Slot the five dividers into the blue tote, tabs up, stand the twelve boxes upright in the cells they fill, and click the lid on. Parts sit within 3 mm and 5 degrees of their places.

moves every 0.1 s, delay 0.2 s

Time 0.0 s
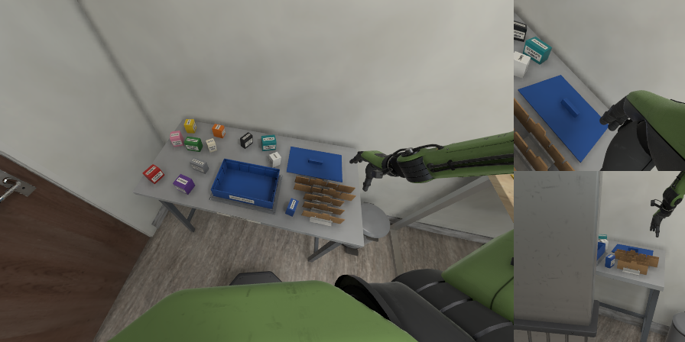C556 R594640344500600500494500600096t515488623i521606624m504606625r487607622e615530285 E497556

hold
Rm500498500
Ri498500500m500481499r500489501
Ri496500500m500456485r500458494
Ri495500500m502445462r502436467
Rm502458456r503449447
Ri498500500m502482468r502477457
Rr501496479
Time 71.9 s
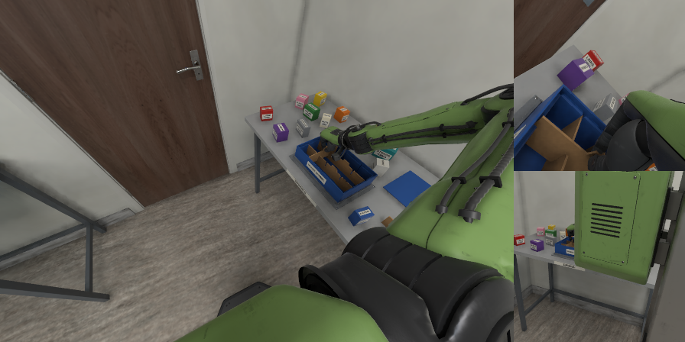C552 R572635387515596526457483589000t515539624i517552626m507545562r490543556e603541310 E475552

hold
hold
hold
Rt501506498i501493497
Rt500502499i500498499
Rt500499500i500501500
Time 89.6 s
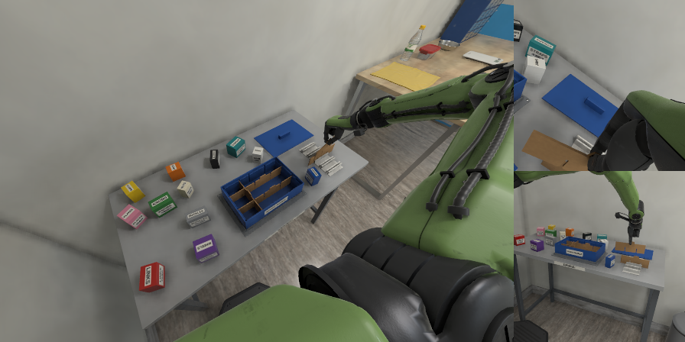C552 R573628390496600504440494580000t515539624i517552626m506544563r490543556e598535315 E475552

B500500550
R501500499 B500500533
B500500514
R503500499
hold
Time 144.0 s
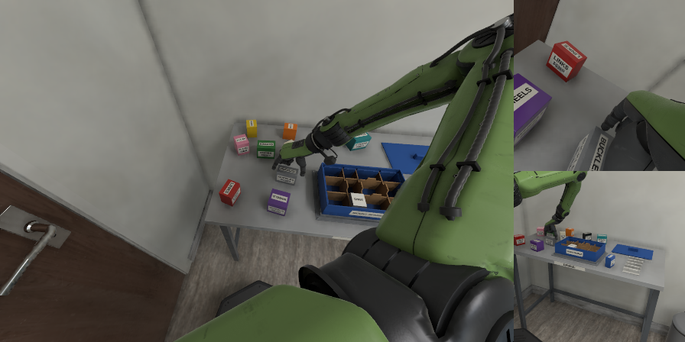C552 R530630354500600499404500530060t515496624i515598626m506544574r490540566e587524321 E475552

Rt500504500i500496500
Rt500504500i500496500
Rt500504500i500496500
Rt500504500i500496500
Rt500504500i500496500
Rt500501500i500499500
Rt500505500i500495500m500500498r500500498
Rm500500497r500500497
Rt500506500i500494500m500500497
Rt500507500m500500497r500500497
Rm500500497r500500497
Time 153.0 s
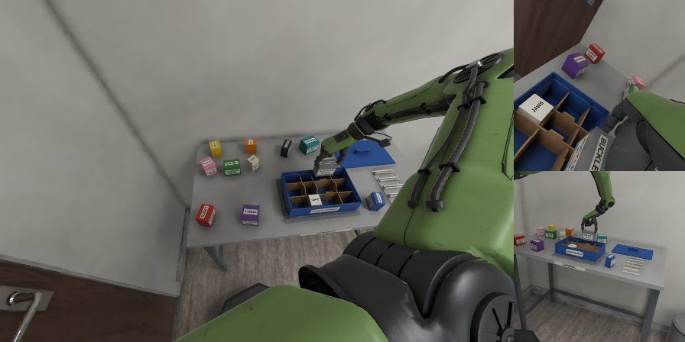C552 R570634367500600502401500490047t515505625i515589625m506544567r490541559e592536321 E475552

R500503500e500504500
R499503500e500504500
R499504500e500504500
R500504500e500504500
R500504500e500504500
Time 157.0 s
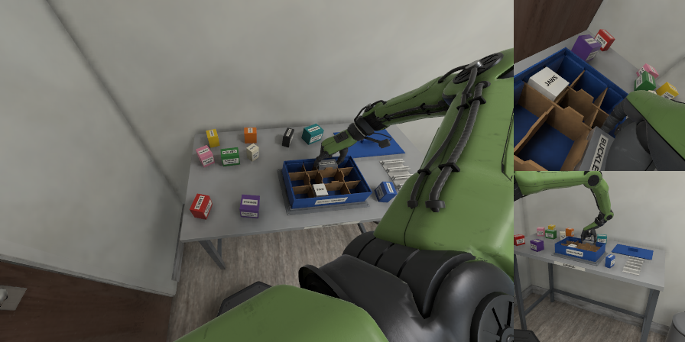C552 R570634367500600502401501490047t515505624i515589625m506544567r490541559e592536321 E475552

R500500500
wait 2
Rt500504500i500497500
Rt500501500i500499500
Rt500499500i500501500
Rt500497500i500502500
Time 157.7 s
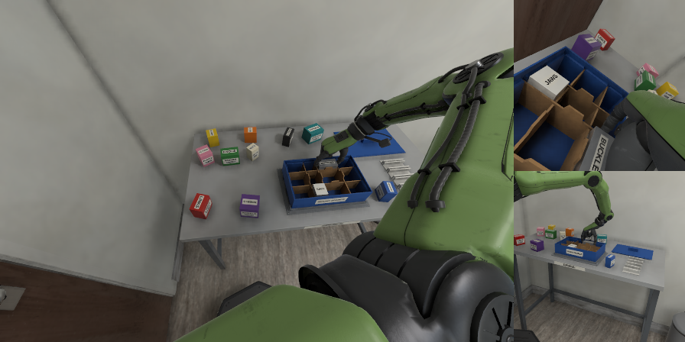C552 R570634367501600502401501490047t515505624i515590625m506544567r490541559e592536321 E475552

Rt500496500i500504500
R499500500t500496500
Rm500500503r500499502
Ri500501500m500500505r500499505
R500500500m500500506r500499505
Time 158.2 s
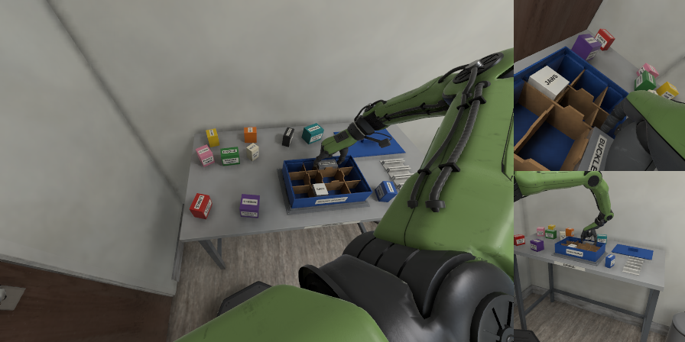C552 R570634367501600502401501490054t514500624i515594625m506544567r490541559e592536321 E475552

Rr500500504
Rm500500503r500500503
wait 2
R500498500
R500492500e500493500
R500485500e500485500
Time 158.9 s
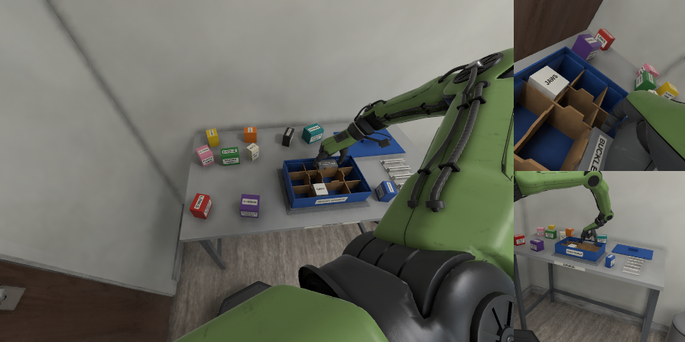C552 R570634367501600502401501490055t515499624i515594625m506544574r490540566e592536321 E475552

R499480499e500480500
R499484499e500483500
R500491499e500491500
hold
hold
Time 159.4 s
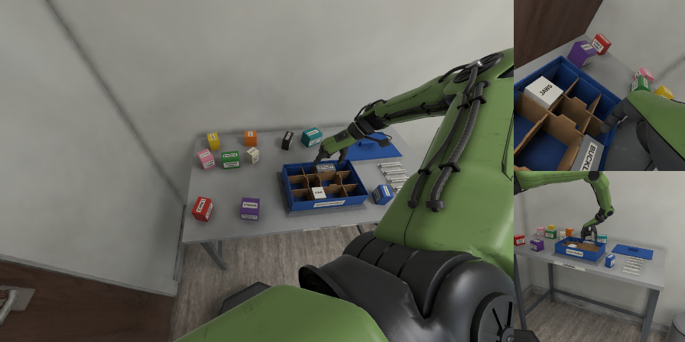C552 R570634367500600502401501490055t515499624i515594625m506544574r490540566e592536321 E475552

hold
hold
B500500499
B497500490
B491500473
R501500499 B485501454
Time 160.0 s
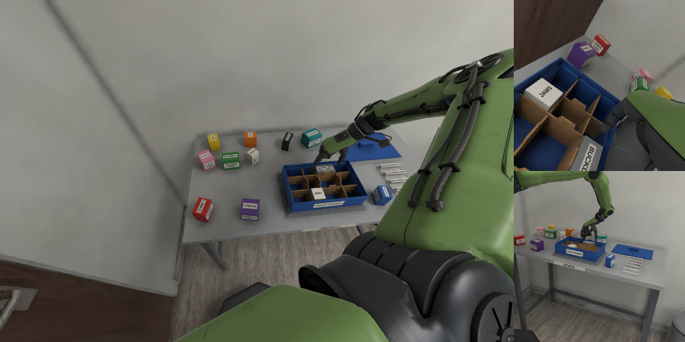C552 R570634367500600502401501490055t515499624i515594625m506544574r490540566e593536320 E475552

R503499497 B481501443
B481501442
B483501452
B489500469
hold
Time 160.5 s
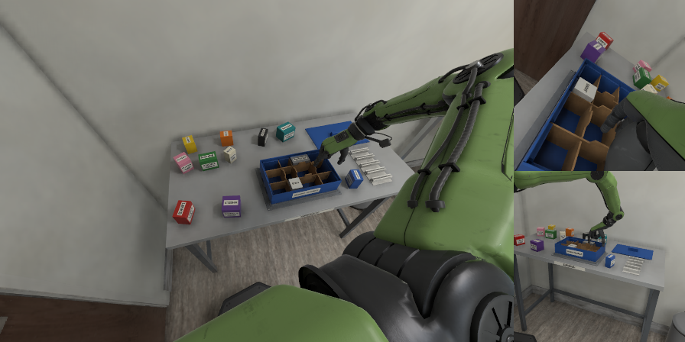C552 R570634367500600502401500490055t515499624i515594625m506544574r490540566e593536319 E475552

R497500502
hold
hold
hold
R509495502t500503500i500497500
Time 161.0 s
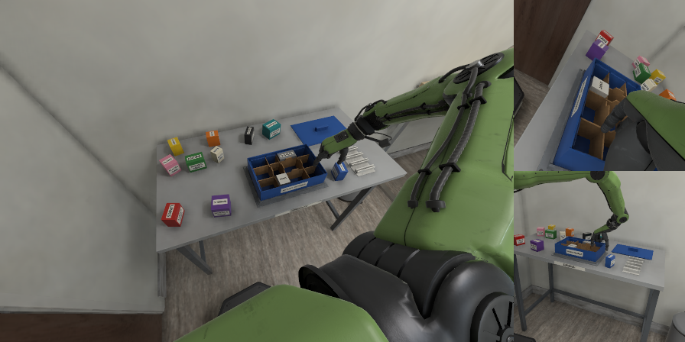C552 R570634367500600502401501490055t515499624i515594625m506544574r490540566e592536320 E475552

R519491505499499501500t500511500i500489500
R532486507t500512500i500488500
R540484506499499500500t500512500i500488500
R538484504499499499500t500503500i500497500
R528488502t501505500i501494500m500500497r500500497
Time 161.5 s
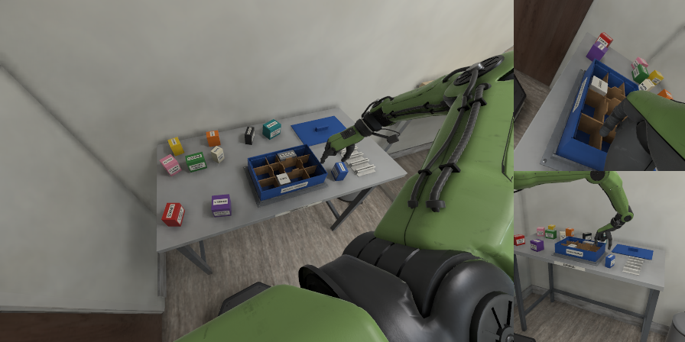C552 R577631369499600501401499489042t515508624i515585625m506544574r490540566e593537320 E475552

R515493501t500498500i500499500m500500501r500500501
Rt500503500i500495500m500500499r500500499
Ri499500500m500500502r500500502
Rt500504500i500496500m499500500r499500500
R499500501t500501500i500502500m500500501r500500501
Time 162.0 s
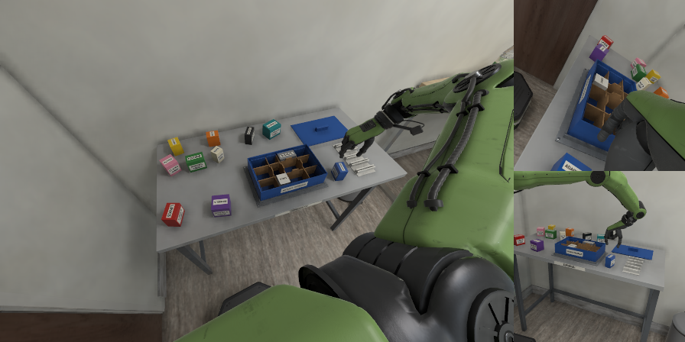C552 R589625370500600500401500488032t515513624i515577625m506544573r490540565e594539320 E475552

R497500502500501499500
R496499502i500502500
R496499502
hold
hold
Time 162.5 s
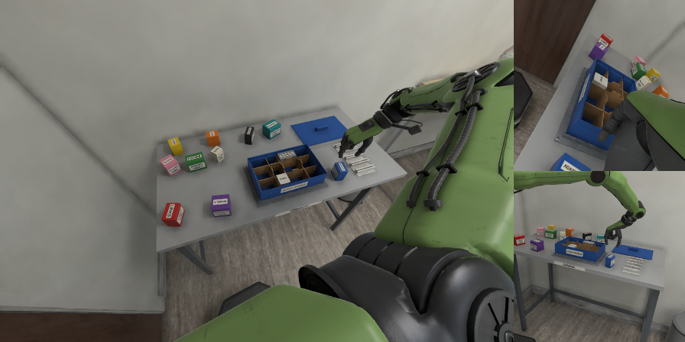C552 R589625371501600500401501489031t515515624i515578625m506544574r490540566e594539320 E475552

hold
R500502500
R500508499e500508500
R500517499499500500500e500517500
R500525500e500524500
R500528502e500525500
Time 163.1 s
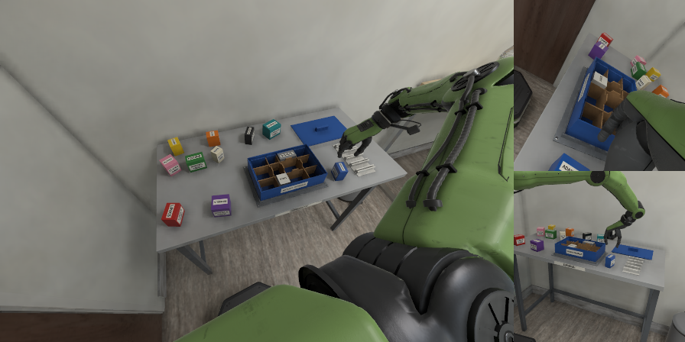C552 R588626371501600500401501489031t515515624i515578625m506544574r490540566e594540320 E475552

R500528501e500524500
R500525501e500524500
R500522501e500523500
R500515501e500520500
R500507501
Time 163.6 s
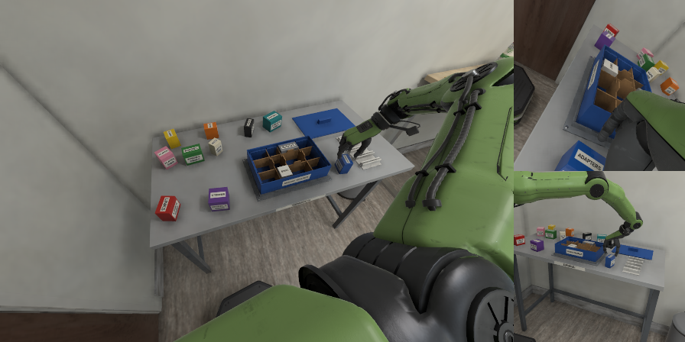C552 R588627371502600500401502489031t515515624i515578625m506544574r490540566e593539320 E475552

hold
hold
hold
hold
Rt500505500i500495500
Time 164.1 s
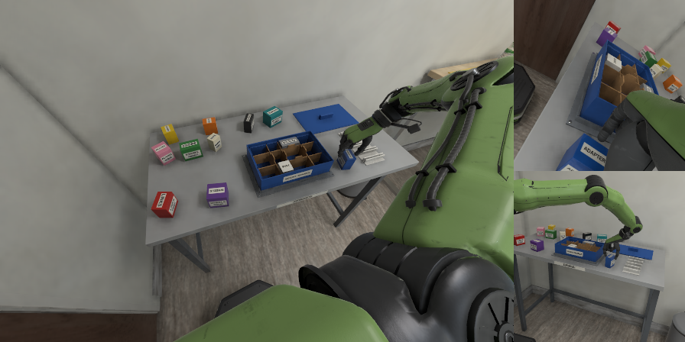C552 R588625371501600499401501489031t515515624i515578625m506544574r490540566e593538320 E475552

hold
Rt500505500i500495500
Rt500504500i500495500
Rt500504500i500495500
Rt500504500i500495500
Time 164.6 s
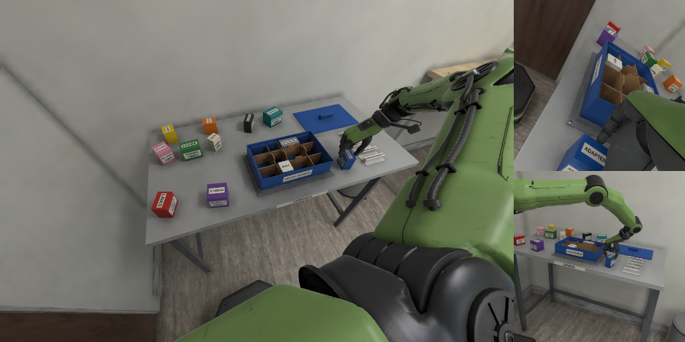C552 R588625371501600499401501489023t515520624i515573625m506544574r490540566e593538320 E475552

Rt500504500i500495500
Rt500502500i500498500
Rt501506499i501494499m500500498r500500498
Rm500500497r500500497
Rt501508498i501492498m500500497
Rm500500497r500500497
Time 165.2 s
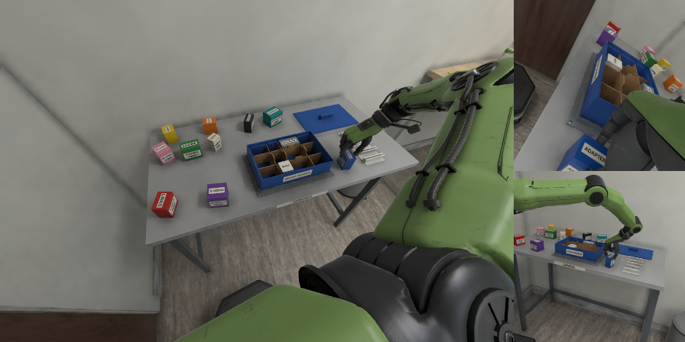C552 R588625371501600499401501489018t515523625i515569626m506544573r490540565e593538320 E475552

Rt500507499m500500497r500500497
Rm500500497
Rm500500497r500501498
hold
R500496500e500496500
R500489500e500489500
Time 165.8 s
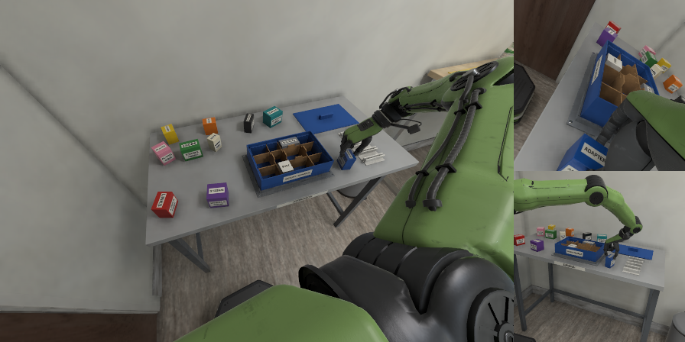C552 R588625371501600499401501489018t515523625i515568625m507544568r490541560e593538320 E475552

R500480500e500482500
R499474499e500477500
R499471499e500476500
R499472499e500476500
R500474499e500476500
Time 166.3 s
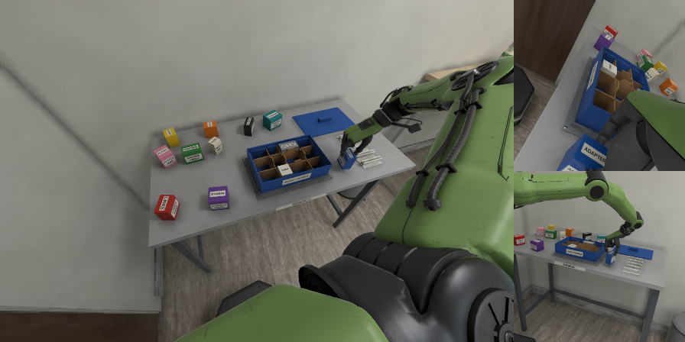C552 R588624371501600499401501489018t515523625i515568625m507544567r490541560e593538320 E475552

R500476499e500477500
R500476499e500477500
R499476499e500477500
R499475499e500476500
R499477499e500477500
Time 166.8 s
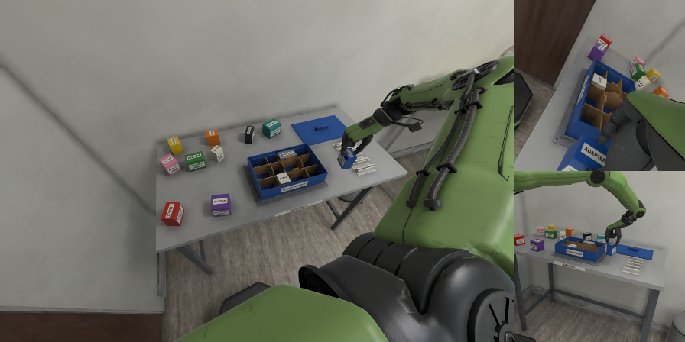C552 R588624371500600499401500489018t515523625i515568625m507544567r490541560e593537320 E475552

R500481499e501478500
R500489499e501485500
hold
hold
hold
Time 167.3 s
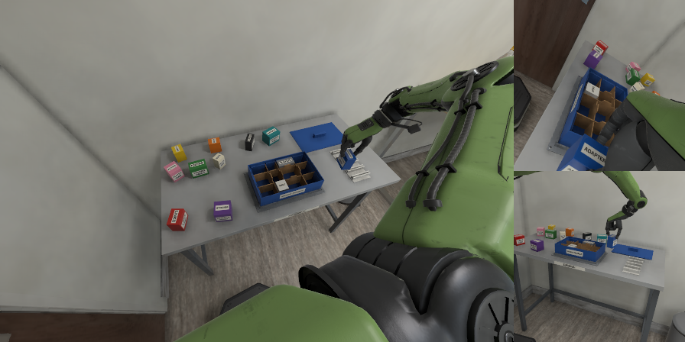C552 R588625371501600499401501489018t515523625i515568625m507544567r490541560e593538320 E475552

hold
hold
R494500504500506500500
R488502508500513499500
R481504513500520499500
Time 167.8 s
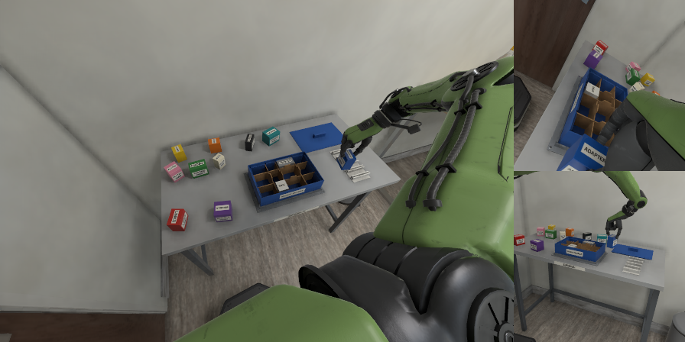C552 R588625371501600499401501489018t515523625i515568625m507544567r490541560e593538320 E475552

R477505516500525499500
R474504518500527499500
R474504518499528499500
R474504517499528499500
R475503517499528499500
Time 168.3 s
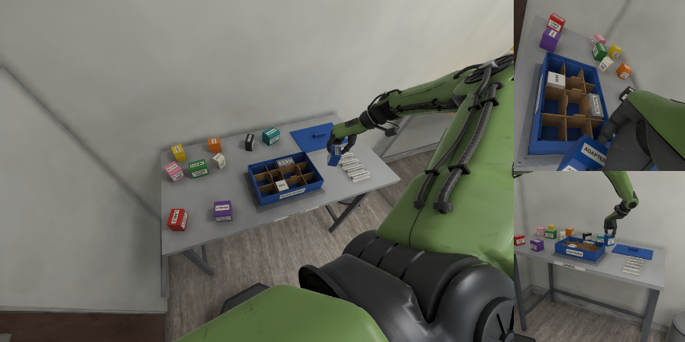C552 R577627378503600498404503528018t515523625i515568625m507544567r490541560e594536319 E475552

R476503516500528499500
R476504515500528499500
R476504514501528500500
R475505513501528500500
R473507511502528500500
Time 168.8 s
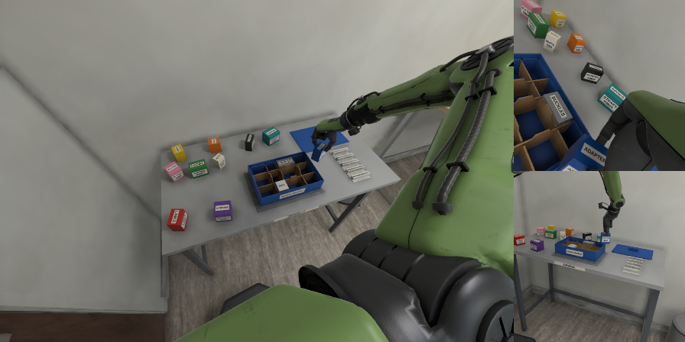C552 R564630385503600494429506570018t515523625i515568625m507544567r490541560e590531321 E475552

R472508509503526500500
R476507506503521501500
R482506504502515501500
R491503501
R497501500501502500500
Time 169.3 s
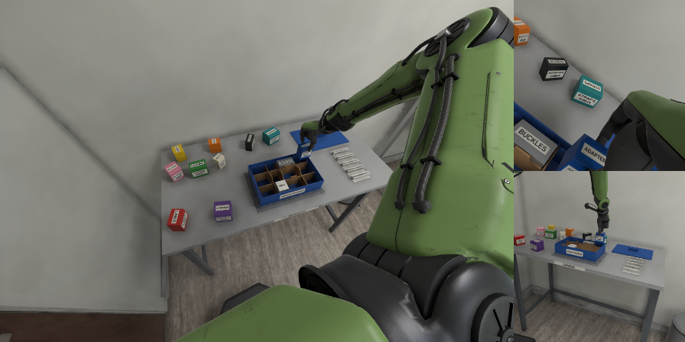C552 R551633390500600497465503594018t515523625i515568625m507544567r490541560e579527328 E475552

hold
hold
R500499500
hold
R500500500
hold
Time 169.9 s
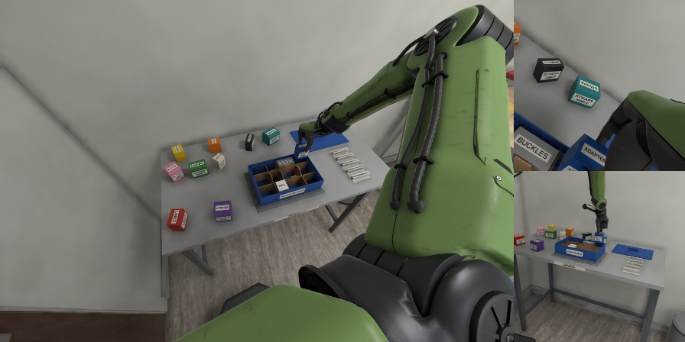C552 R550634390499600498469502595018t515523625i515568625m507544567r490541560e575527329 E475552

R500501500t501508498i500494499r500501499
R500502500
R500503500e500503500
R499503500e501504499
R499503500e501504499
R500502500e500503500
R500503500e500503500
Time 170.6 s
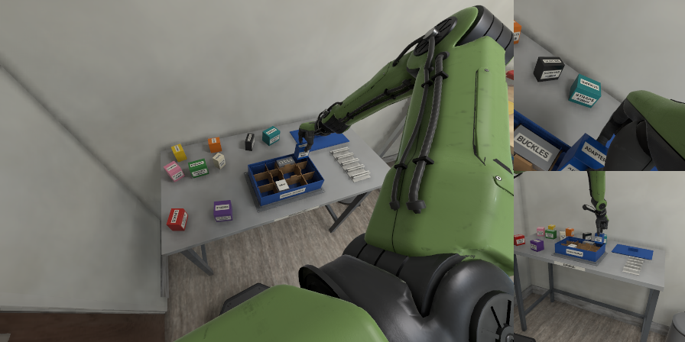C552 R549634390499600498469502595018t515524624i515569626m507544567r490542559e575527329 E475552

R500504500e500504500
R500505500e500505500
R500504500e500505500
R500504500e500504500
R500505500e500505500
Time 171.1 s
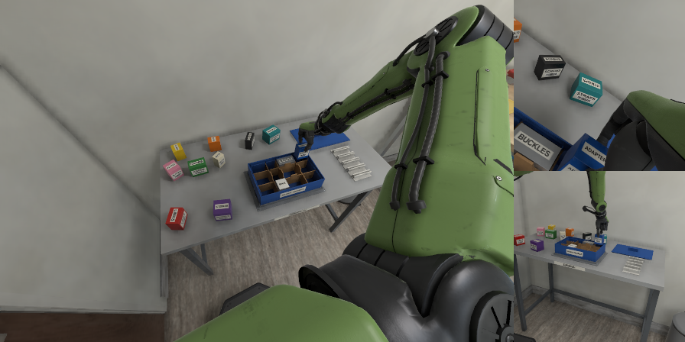C552 R550634390499600498469502595018t515524624i515569626m507544567r490542559e575527329 E475552

R499505500e500505500
R499505500e500505500
R500505500e500505500
R500506499t499506499e500506500
R500506499e500506500
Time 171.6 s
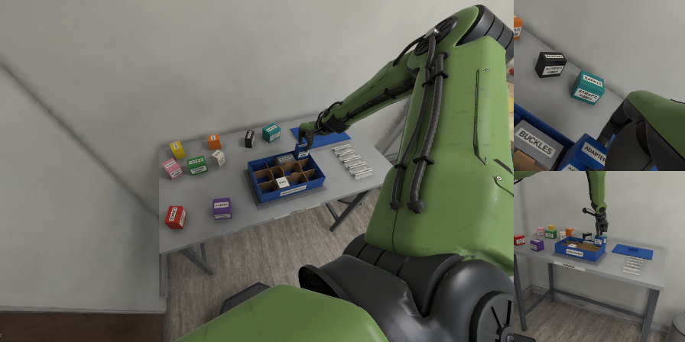C552 R549634390499600498469502595018t515524624i515569626m507544567r490542559e575527329 E475552

R500505500e500506500
R500505500e500505500
R500505500e500505500
R499505500e500505500
R500505500e500506500
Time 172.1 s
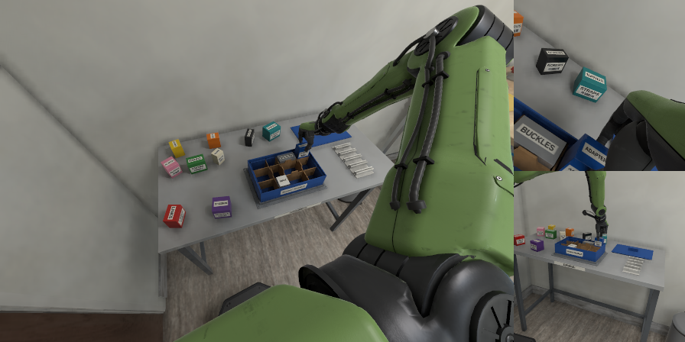C552 R550634390499600498469502595018t514524624i515569626m507544567r490542559e576527329 E475552

R500505500e500505500
R500505500e500505500
R500505500e499505500
R499504500e499504500
R499504500e500504500
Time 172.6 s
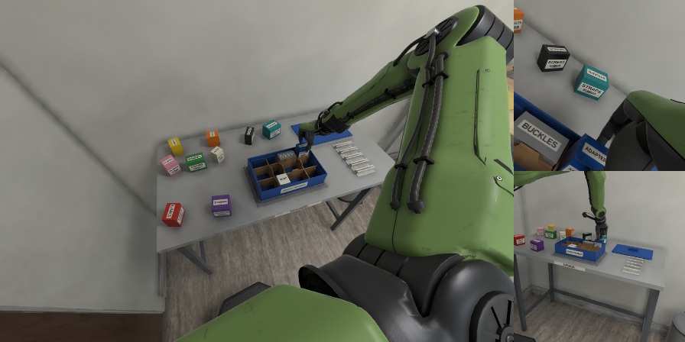C552 R550634390499600498469502595018t514524624i515569626m507544567r490542559e576527329 E475552

R500503500
R500503500
R500503500e500503500
R500503500
R500503500
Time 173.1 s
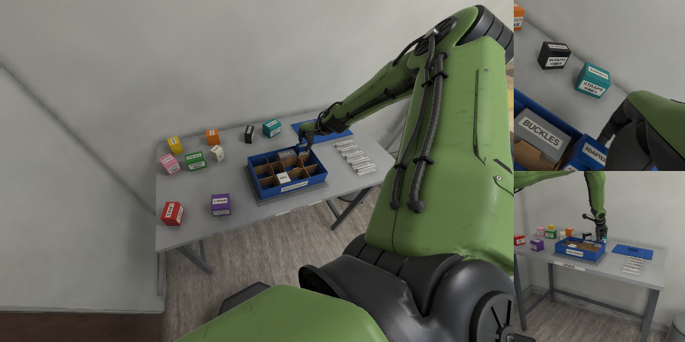C552 R549634390500600498469502595018t514524624i515569626m507544567r490542559e575527330 E475552

hold
hold
R500501500
Re501503499
R500501500
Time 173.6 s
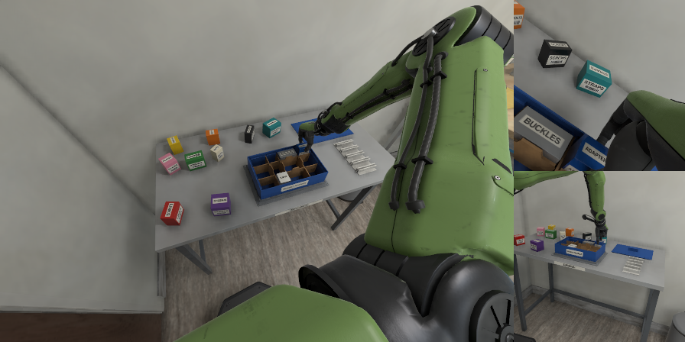C552 R550634390500600498469502595018t514524624i515569626m507544567r490542559e575527330 E475552

hold
hold
Rt501505499i501495499
Rt500501500i500498500
Rt500499500i500501500
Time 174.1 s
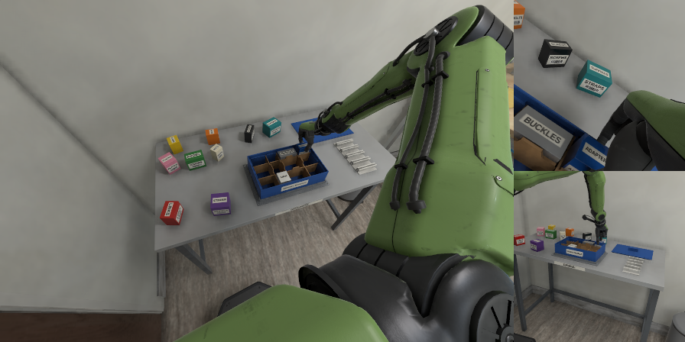C552 R550634390499600498469502595018t514524624i515569626m507544567r490542559e576527329 E475552

Rt500498500i500502500
Rt500497500i500504500
Rt500496500i500506500
Ri500507500m500500504r500499503
Rt501498500i500507500m500500505r500499505
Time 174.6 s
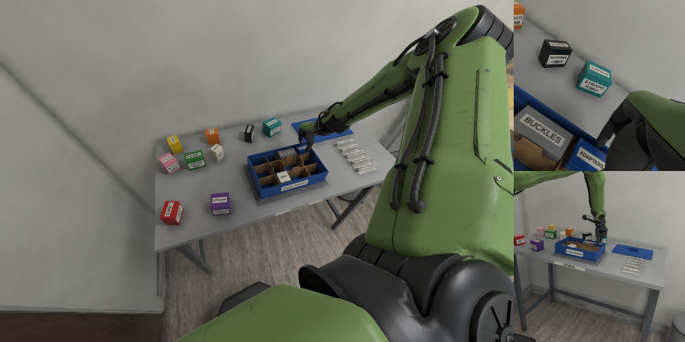C552 R550634390499600498469502595021t514521624i515570626m507544567r490542559e575527329 E475552

Ri500507500m500500506r500499505
Ri500503500r500499504
Ri500499500
Ri500497500m500500501
Rr500500501
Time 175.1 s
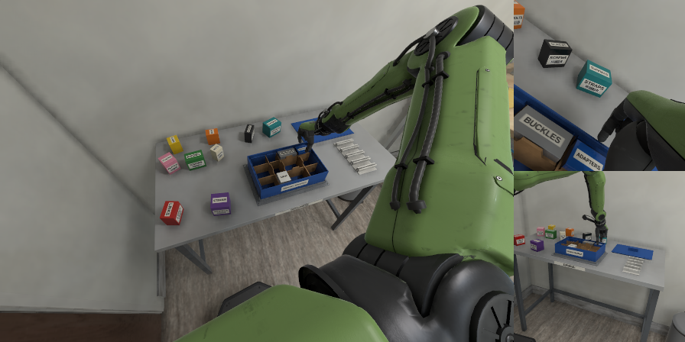C552 R550634390499600498469502595028t515518624i515578625m507543573r490541565e576527329 E475552

hold
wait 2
R499495500e500495500
R499490500e500490500
R500487500e500487500
R500492499e500491500
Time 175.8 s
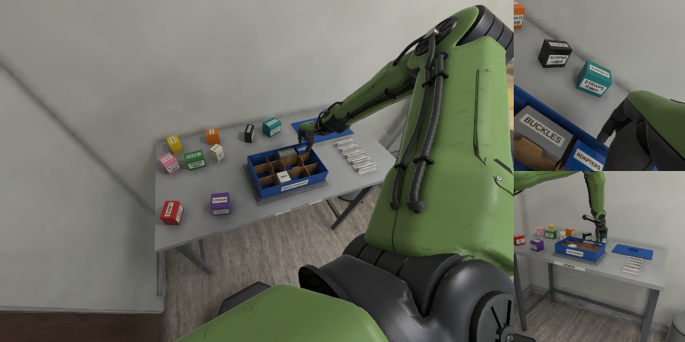C552 R549634390499600498469502595027t515518624i515575625m507543574r490540566e575526329 E475552

R500497499
hold
hold
hold
hold
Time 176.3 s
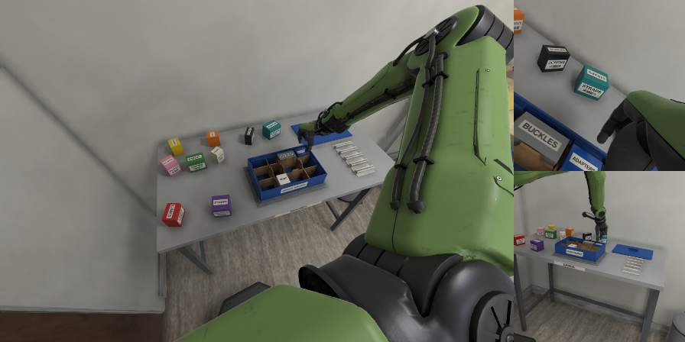C552 R550634390499600498469502595027t515518624i515575625m507543574r490540566e576527329 E475552

B499500506
B496500517
B491500533
R498499500 B487500546
B485499557
R498499499 B483499566
